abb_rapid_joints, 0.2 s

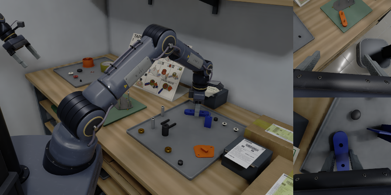R joints 39 45 -13 62 -5 59 54, 436 -616 18, 0 0 -100, -99 17 0, 34. L joints 17 34 22 73 3 76 -91, 538 171 225, -2 -57 -82, -100 4 0, 110. Torso joints 480. Base. Camera -522 -411 607, 88 3 -47, 3 -100 0
T_ROB_R: MoveAbsJ [39.3,45.1,-12.8,61.8,-5.0,59.0,54.3], vmax, fine, tool0;
T_ROB_R: g_MoveTo 34.4;
T_ROB_L: MoveAbsJ [17.4,33.8,22.3,73.4,2.9,75.5,-91.2], vmax, fine, tool0;
T_ROB_L: g_MoveTo 110.0;
Set_torso [480.2];
Set_base [0.0,0.0,0.0];

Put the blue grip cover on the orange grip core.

T_ROB_R: g_MoveTo 20.2;
